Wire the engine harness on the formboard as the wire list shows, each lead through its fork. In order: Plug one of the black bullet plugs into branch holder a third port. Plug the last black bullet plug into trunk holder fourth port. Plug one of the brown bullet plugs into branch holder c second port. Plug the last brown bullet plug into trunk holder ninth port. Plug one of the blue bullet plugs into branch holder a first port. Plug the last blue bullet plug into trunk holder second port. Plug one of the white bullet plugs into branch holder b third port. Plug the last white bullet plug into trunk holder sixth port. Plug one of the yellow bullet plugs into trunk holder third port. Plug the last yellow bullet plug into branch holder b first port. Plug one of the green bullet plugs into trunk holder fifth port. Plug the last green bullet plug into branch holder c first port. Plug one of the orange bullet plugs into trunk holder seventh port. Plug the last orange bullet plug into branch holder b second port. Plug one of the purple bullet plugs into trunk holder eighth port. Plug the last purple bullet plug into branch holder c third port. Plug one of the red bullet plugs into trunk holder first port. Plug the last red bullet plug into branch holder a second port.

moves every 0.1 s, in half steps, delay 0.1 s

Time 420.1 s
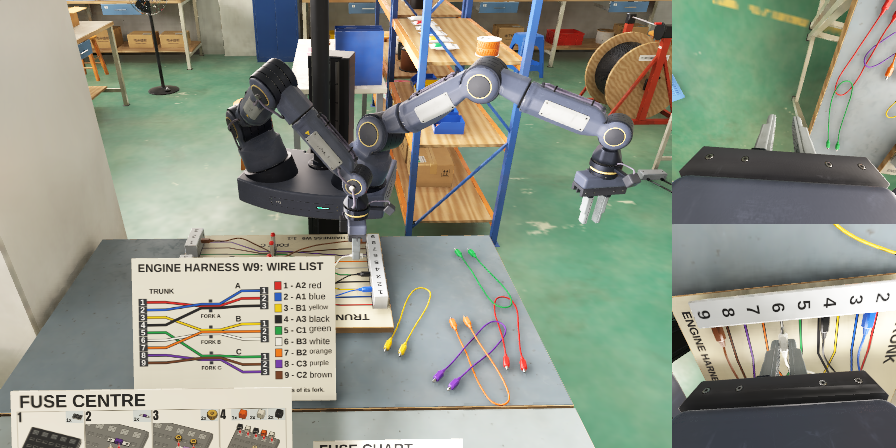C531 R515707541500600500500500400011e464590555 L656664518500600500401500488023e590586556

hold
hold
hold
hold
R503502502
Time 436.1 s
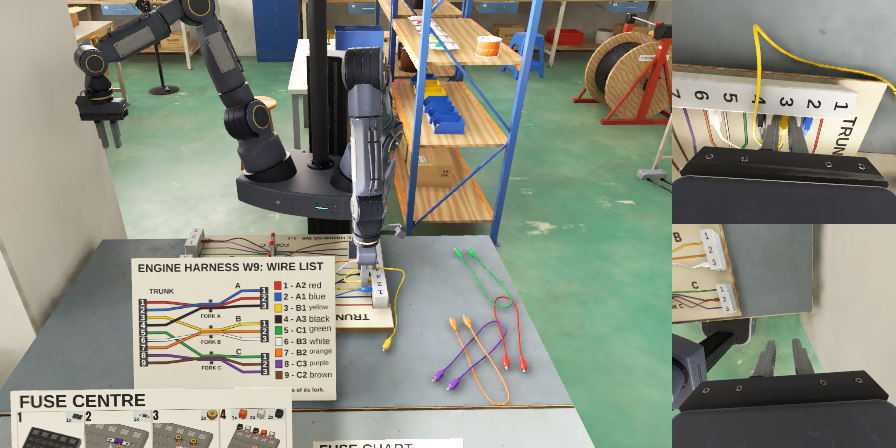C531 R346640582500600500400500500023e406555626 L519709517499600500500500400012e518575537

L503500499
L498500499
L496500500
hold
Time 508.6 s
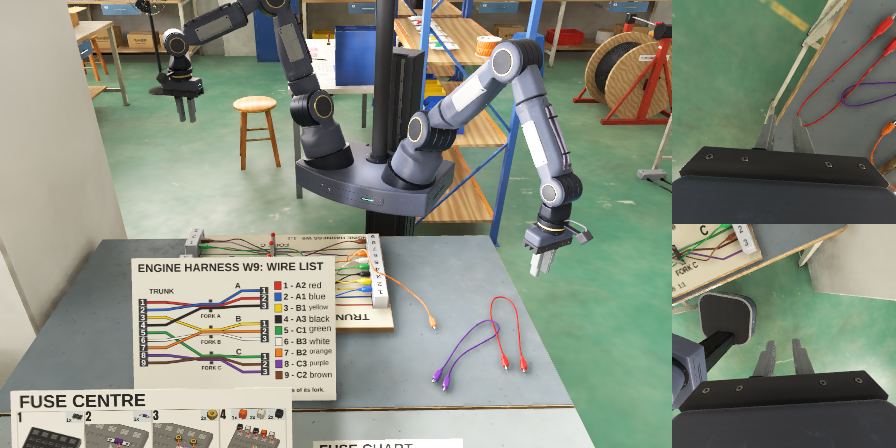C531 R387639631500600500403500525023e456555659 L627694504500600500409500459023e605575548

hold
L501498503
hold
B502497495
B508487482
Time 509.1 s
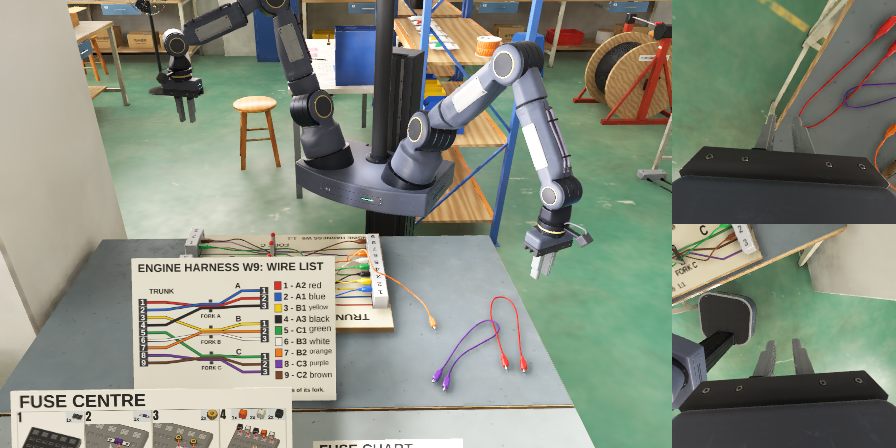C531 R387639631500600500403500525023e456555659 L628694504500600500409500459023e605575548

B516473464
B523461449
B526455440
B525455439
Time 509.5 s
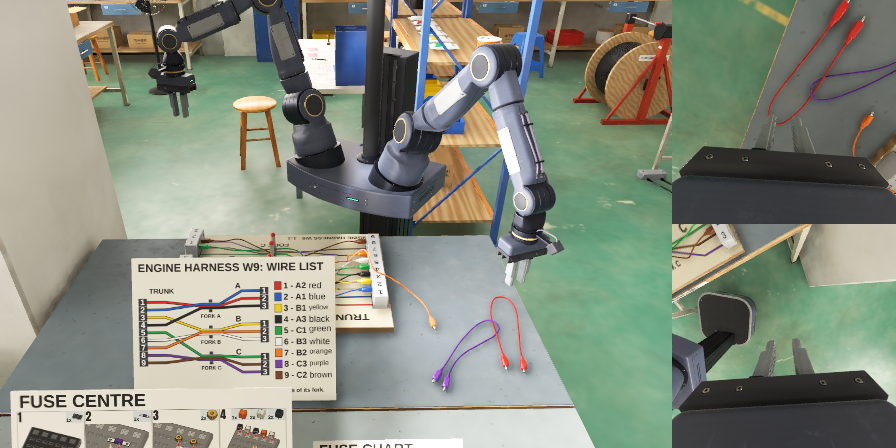C531 R373639648500600500407500536023e442555670 L597694494500600500405500470023e575574539

B522461447
B516473463
B509486480
hold
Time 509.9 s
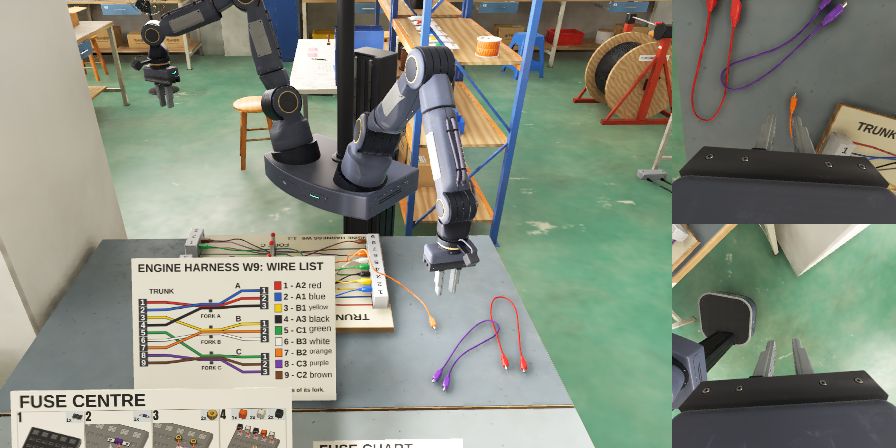C531 R359640671500600499413500549023e434555680 L560694488501600500401501484023e550575535

hold
hold
hold
hold
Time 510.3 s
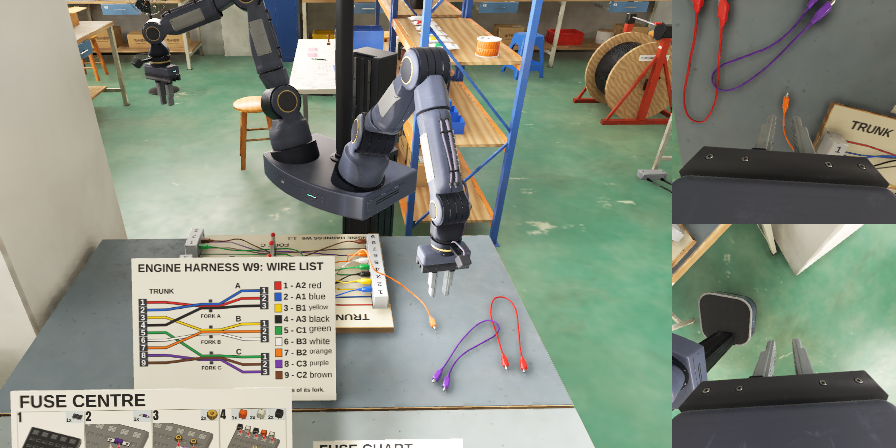C531 R360639671500600500413500549023e433555680 L561694487500600500401500484023e550575535

hold
hold
L498528503500502500500
L497556505500506500500
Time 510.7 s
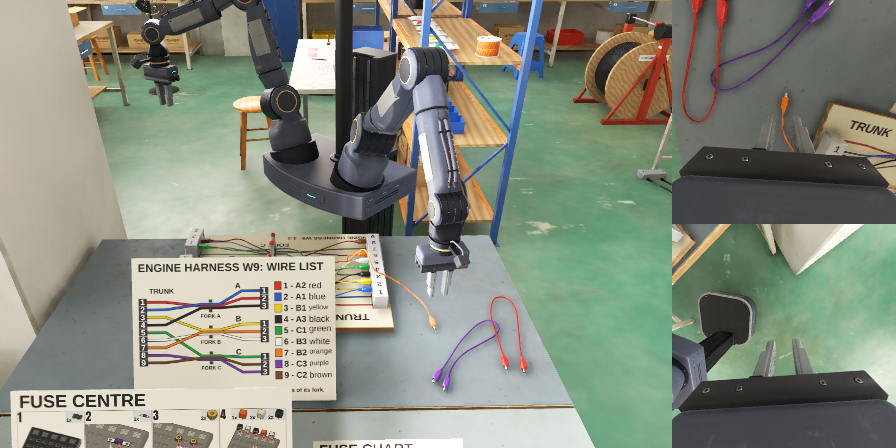C531 R360639671500600500413500549023e433555680 L561695487500600500401500484023e550576534

L498572508500508500500
L498570508500506500500
L497564505
L496556502
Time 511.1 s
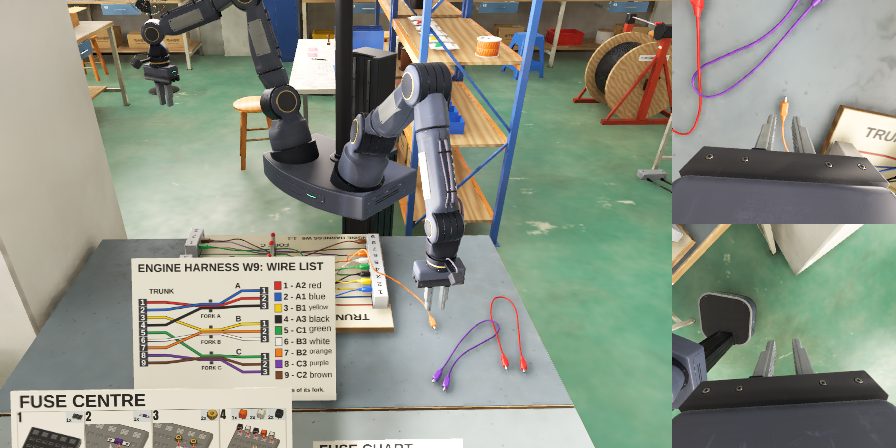C531 R360639670500600500413500549023e433555680 L560708488500600500401500488023e551583528

L499544502
L502534501
L503518502
hold
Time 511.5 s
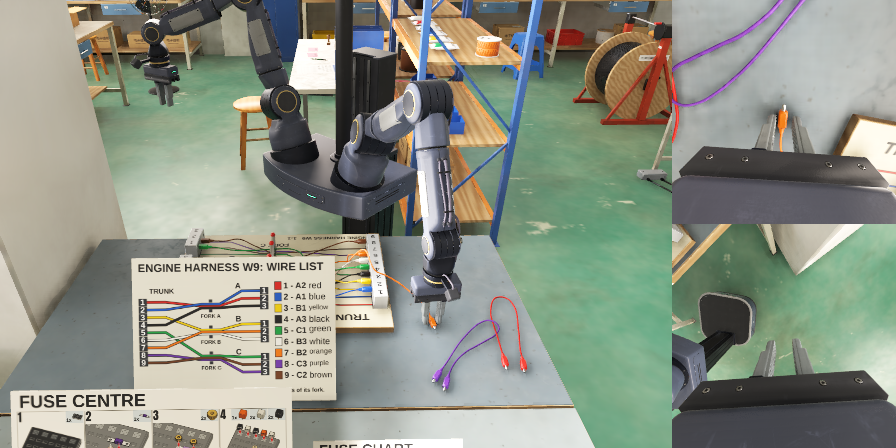C531 R360639670500600500413500549023e433555680 L559718488500600500401500488023e551590523

L501500503
hold
hold
L501500503500500500478
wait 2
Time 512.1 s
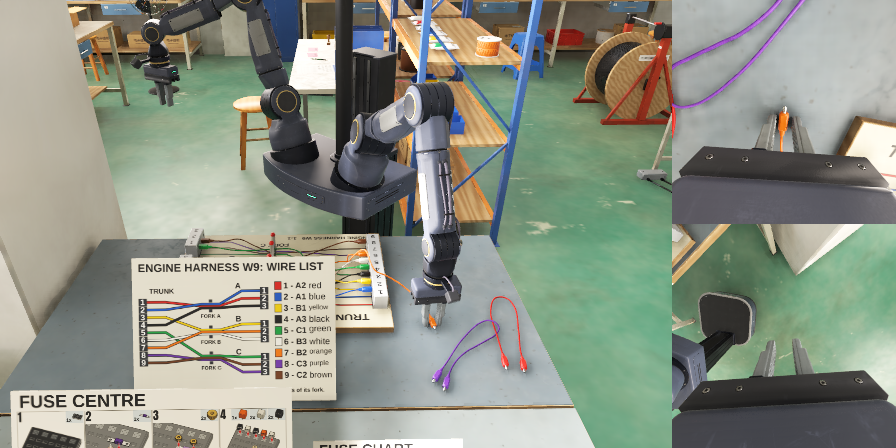C531 R360639670500600500413500549023e433555680 L559719488500600500401500488018e552590523

L502500501
hold
hold
L502486501
L502460501
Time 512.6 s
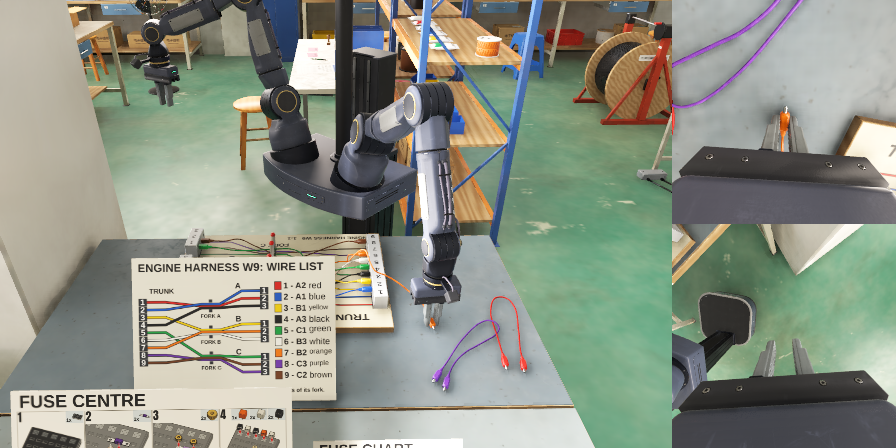C531 R360639671500600500413500549023e433555680 L559719488500600500401500488012e551590523

L501428503500502500500
L500400504500506500500
L496382507500512500500
L492374509502518501500
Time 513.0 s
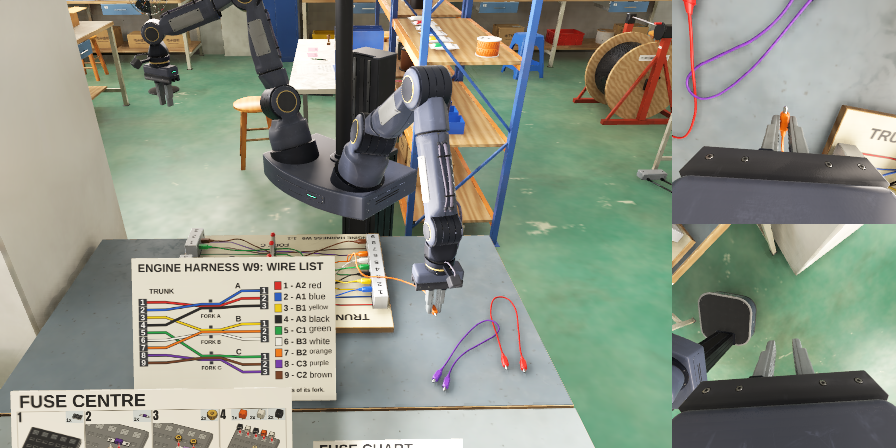C531 R360639670500600500413500549023e433555680 L559702488500600500400500491012e550576533

L487374513502522501500
L481376512500528500500
L475376511500534500500
L472378511502536501500
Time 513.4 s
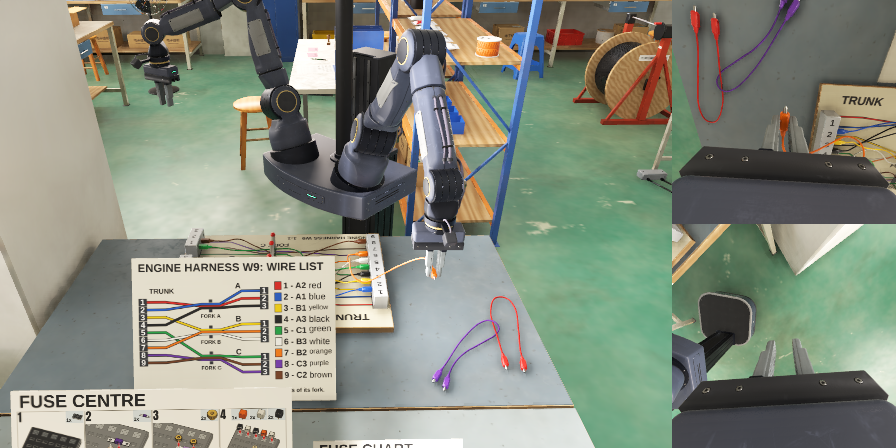C531 R360639671500600500413500549023e433555680 L556676491500600500400500509012e549563550

L461384514502536501500
L445398518502536501500
L423420526500534500500
L402442534500532500500
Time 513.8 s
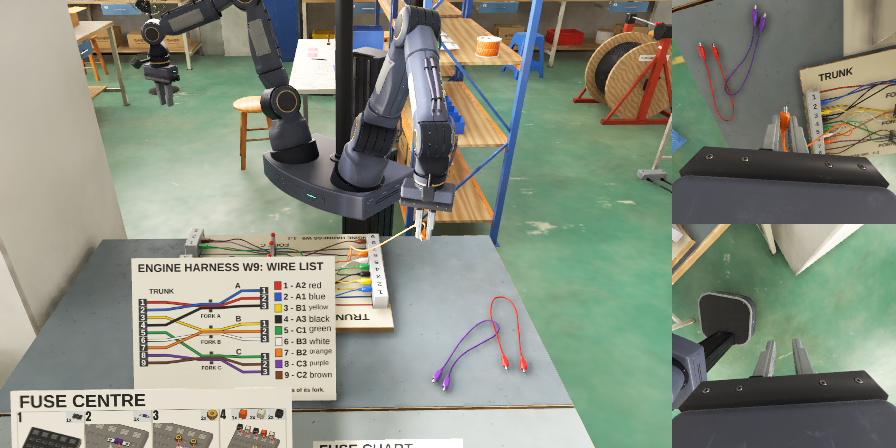C531 R360639671500600500413500549023e433555680 L546653494500600500406500535012e548557564

L385460540500530500500
L382474541502526501500
L381480543502526501500
L384480542502526501500
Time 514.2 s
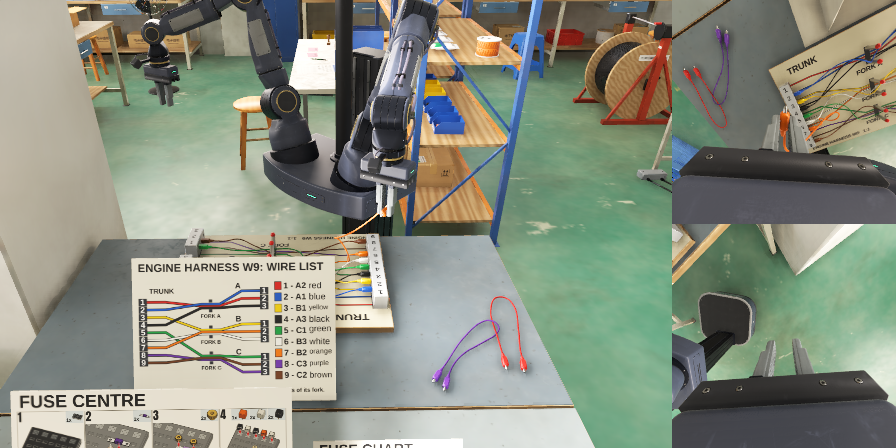C531 R360639671500600500413500549023e433555680 L525646501500600500414500552012e549555568

L381480543502524501500
L379478542499524502500
L380478540499524502500
L383478539502524501500
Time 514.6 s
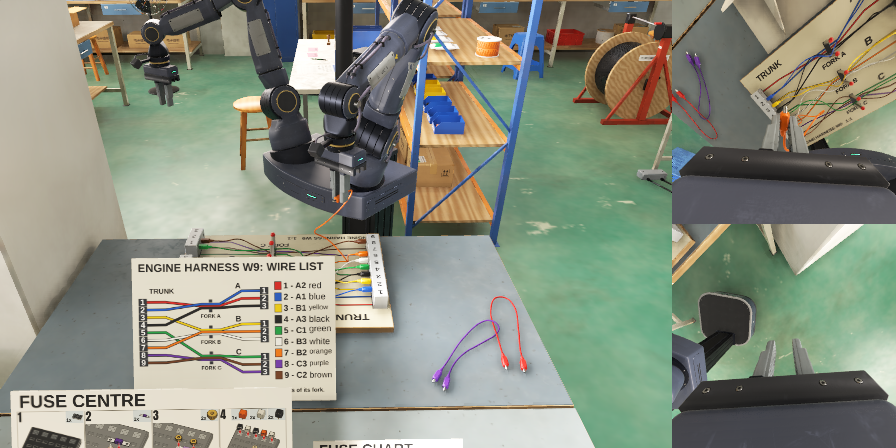C531 R360640671500600500413500549023e433555680 L497641510500600500427501568012e546556564

L385480540502526501500
L385480540499526502500
L387482539499524502500e450516451
L384484537501524503500
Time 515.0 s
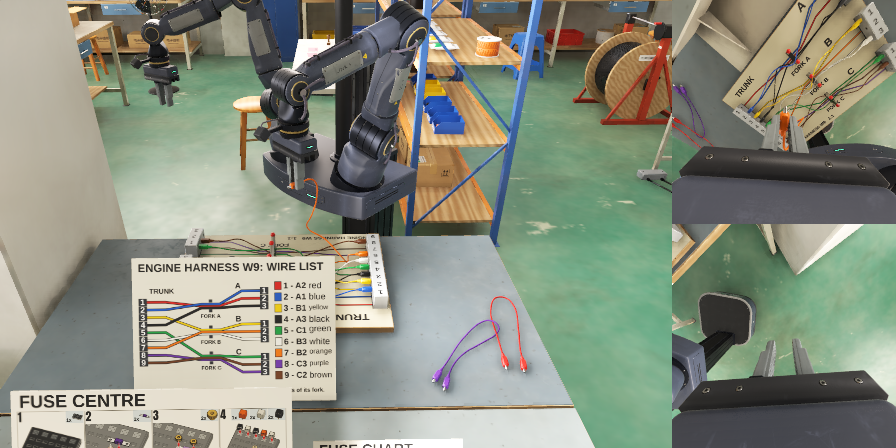C531 R360640671500600500413500549023e433555680 L472637518500600500441501580012e536559554

L381488531502526501500
L381492524500528500500
L380504514499530502500
L382518501499528502500
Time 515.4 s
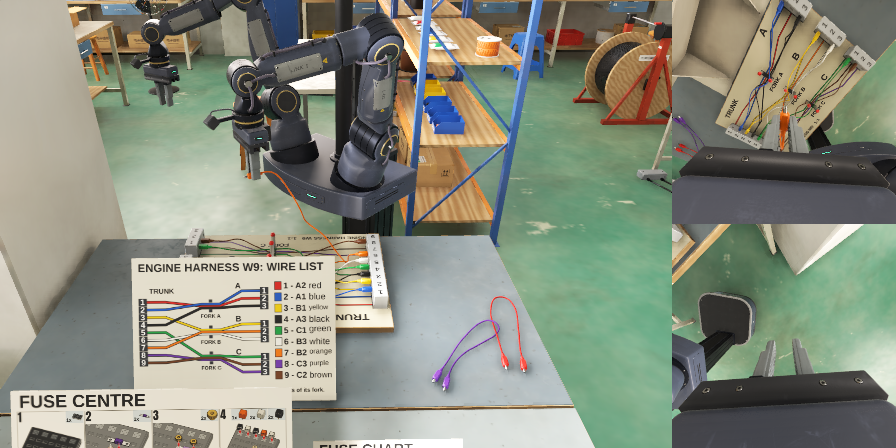C531 R360640671500600500413500549023e433555680 L446635524501600500457500590012e518565544

L390540489499522502500
L400562479499514502500
L416576477499506502500
L420588477
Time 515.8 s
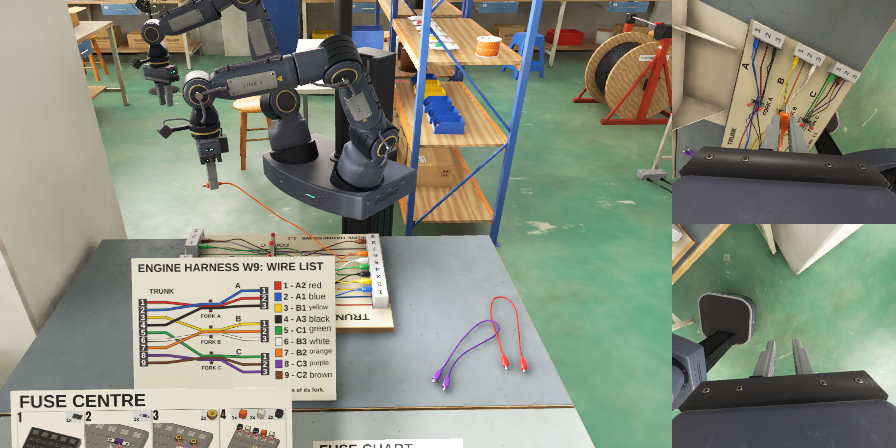C531 R360640671500600500413500549023e434555680 L423645522501600500470500596012e496577538

L429594478
L440596480
L450596482
L457594486
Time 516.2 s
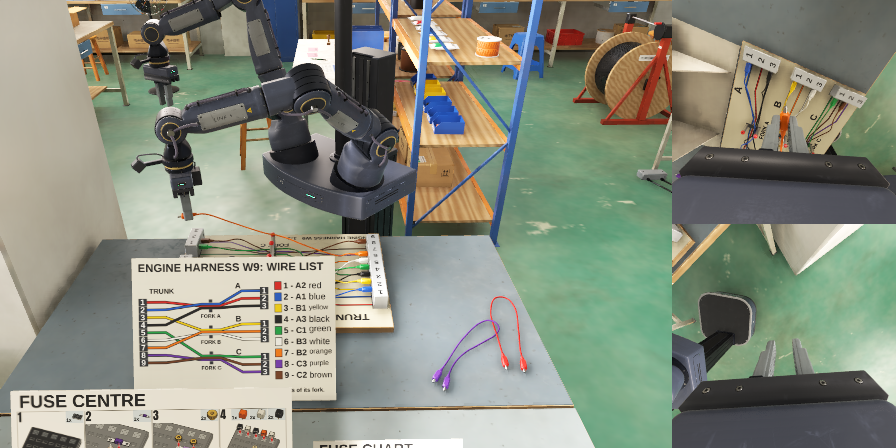C531 R360640671500600500413500549023e434555680 L408664518501600500471500596012e481591536

L463588487
L471580490
L480574490e472560492
L487572494
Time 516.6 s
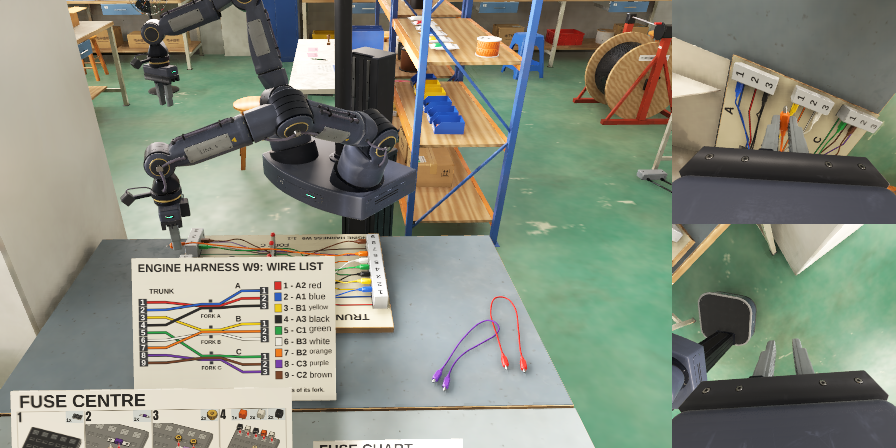C531 R360640671500600500413500549023e434555680 L401681516501600500471500596012e474601535

L492568498
L494564499
L500552504500504500500
L511542516500508500500
